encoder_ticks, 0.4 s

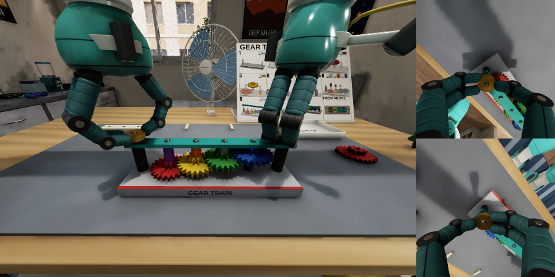R joints 116 63 -88 129 95 -76 -49, 377 -112 80, 0 0 -100, -75 66 0, 20, tips 0 -23 129, 12 15 131, -12 14 130. L joints 90 55 -57 128 -93 99 51, 378 111 78, 0 0 -100, 77 -63 0, 20, tips 0 22 129, 12 -15 131, -12 -16 131. Torso joints 409. Base. Head 0 26. Camera 191 1 170, 90 0 -44, 0 -100 0
3370,2762,1046,3514,3129,1181,1493,20,0,-23,129,12,15,131,-12,14,130,3075,2679,1398,3503,989,3179,2631,20,0,22,129,12,-15,131,-12,-16,131,409,0,0,2048,2049,2342

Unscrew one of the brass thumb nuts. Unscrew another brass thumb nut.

3358,2767,1063,3516,3126,1170,863,5,0,-14,125,12,7,127,-12,8,127,3084,2682,1390,3503,992,3168,3263,5,0,15,126,12,-8,128,-12,-8,127,408,0,0,2048,2050,2341
